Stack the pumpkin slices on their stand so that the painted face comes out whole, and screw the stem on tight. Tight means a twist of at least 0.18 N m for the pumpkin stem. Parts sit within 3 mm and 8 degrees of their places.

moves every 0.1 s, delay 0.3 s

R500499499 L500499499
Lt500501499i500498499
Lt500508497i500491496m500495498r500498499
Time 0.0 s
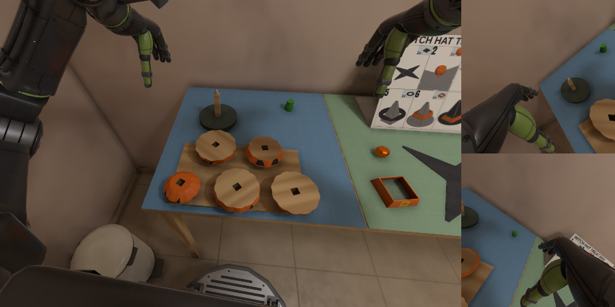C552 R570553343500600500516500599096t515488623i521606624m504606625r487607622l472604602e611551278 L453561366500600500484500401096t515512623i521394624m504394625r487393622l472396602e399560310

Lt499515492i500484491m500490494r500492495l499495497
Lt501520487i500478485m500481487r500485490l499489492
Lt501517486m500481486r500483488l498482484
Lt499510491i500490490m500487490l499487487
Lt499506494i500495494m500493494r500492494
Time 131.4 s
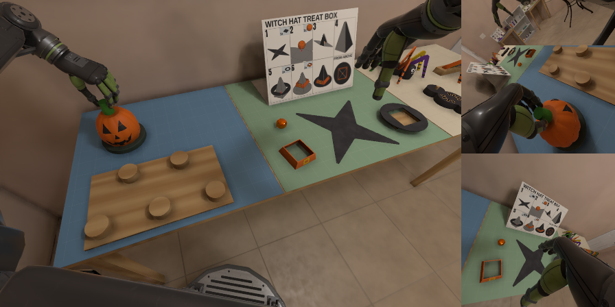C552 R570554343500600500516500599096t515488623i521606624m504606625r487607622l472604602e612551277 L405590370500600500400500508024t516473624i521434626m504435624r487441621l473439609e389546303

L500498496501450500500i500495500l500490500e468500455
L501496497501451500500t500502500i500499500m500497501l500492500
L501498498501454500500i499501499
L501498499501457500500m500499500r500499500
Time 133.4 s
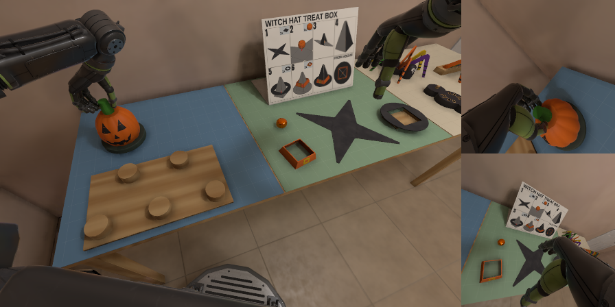C552 R570554343500600500516500599096t515488623i521606624m504606625r487607622l472604602e611551277 L405590369500600501600500504023t515473625i521432626m504437626r487436621l472435609e391539304

L500499499500540500500t500489497i500505498m500501499
L500499499500551500500t500490498e470503467
L499499499500554499500t499491498e470505463
L499499500500554499500t499492498e473509462
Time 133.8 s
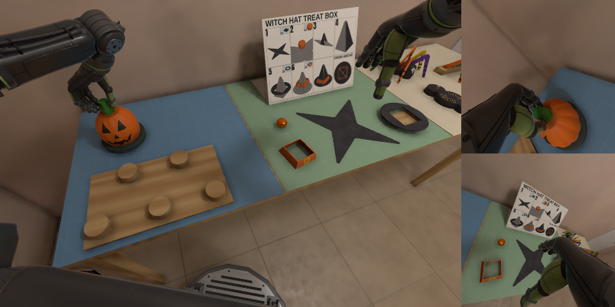C552 R570554343500600500516500599096t515488623i521606624m504606625r487607622l472604602e612551277 L405590369500600500598500481023t516473625i521432626m504436625r487440621l472438609e385539298

L500499501501554500500e477511464
L500499500501551500500
L500499500501548500500
L501499500501546500500
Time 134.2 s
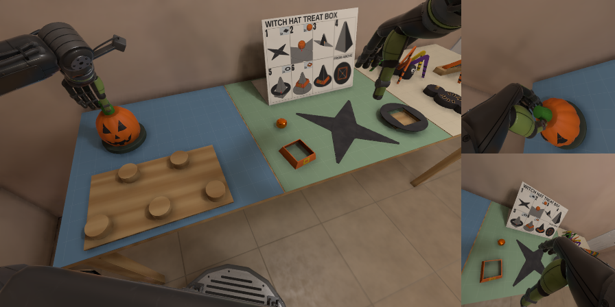C552 R570553343500600500516500599096t515488623i521606624m504606625r487607622l472604602e612550278 L405590370500600499555499417022t515472624i521432625m504437625r487440621l472439609e374542283

L501499500500544500500
L501498500500542500500
L501498499501542500500
L501498499501543499500t502492498
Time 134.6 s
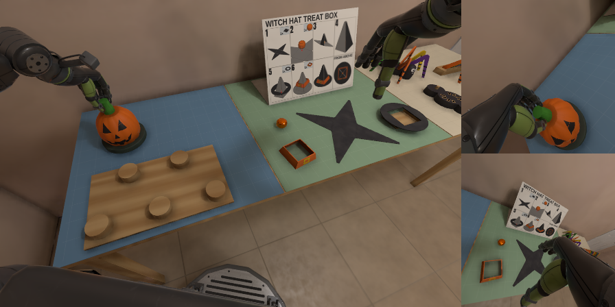C552 R570554343500600500516500599096t515488623i521606624m504606625r487607622l472604602e612551278 L405590370500600500487500401022t514472624i521432625m503437625r487440621l472439609e370546277

L501498499500545500500
L502498499500549500500
L503499499500552500500
L503499498501553500500
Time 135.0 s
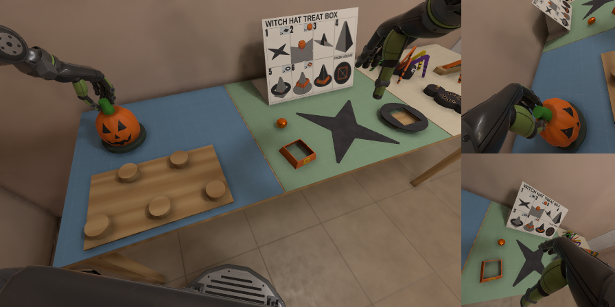C552 R570554343500600500516500599096t515488623i521606624m504606625r487607622l472604602e612551278 L404590370500600500431500427022t515471624i521432625m503437625r487440621l472439609e373546283

L502498498501547500500
L502498497500529500500
hold
hold
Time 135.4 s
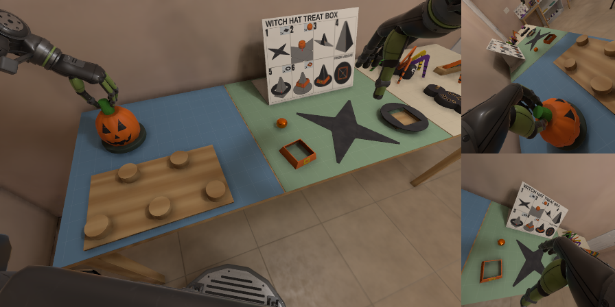C552 R570554343500600500516500599096t515488623i521606624m504606625r487607622l472604602e612551277 L405590370501600501400501502022t516472624i521432625m503437625r487440621l472439609e387546301

hold
L501498498500500500500
hold
hold
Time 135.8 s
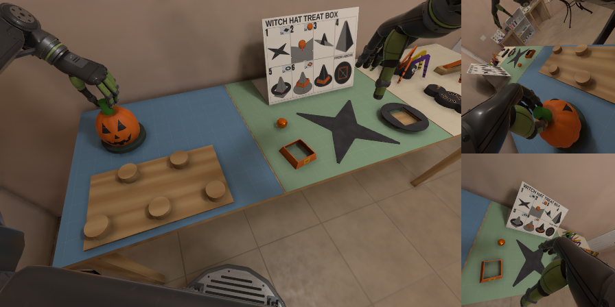C552 R570554342500600500516500599096t515488623i521606624m504606625r487607622l472604602e612551277 L405590370501600500401501511022t515472624i521433625m503437625r487440621l472439609e390546303

hold
L501499498500496502500t501493499i500503500
L500499498499490502500t500497500i500501500m500501500
L499499498499472502500t500501500i500499500m500499500r500499500l500499500
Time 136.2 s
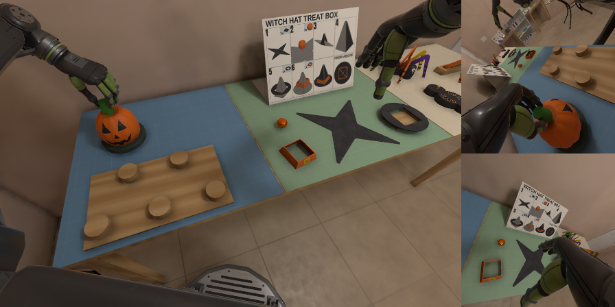C552 R570554343500600500516500599096t515488623i521606624m504606625r487607622l472604602e612551277 L405590370502600500401502511023t515473624i521434625m503437625r487440621l472439609e390546303

L499500498500455501500t501503500i500497500m500497500r500497500l500497500
L499499497501447500500t501505500i500495500m500494500r500494500l500494500
L499498498501446500500i500494500m500491500r500490500l500491500
L500498499501450500500i500496500r500490500l501491500e482497466
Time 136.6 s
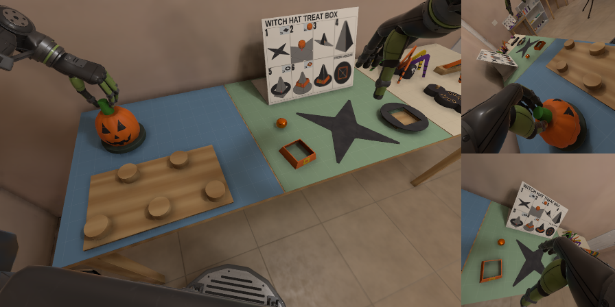C552 R570554343500600500516500599096t515488623i521606624m504606625r487607622l472604602e612551277 L405590370500600499403500474026t515475625i521432626m503435625r487439621l472438609e380547293

L502498499501455500500i499500500m500497500l500492500e488496475
L502498499501458500500i500502500l500496500
L501498499501458500500
L501498498501458500500
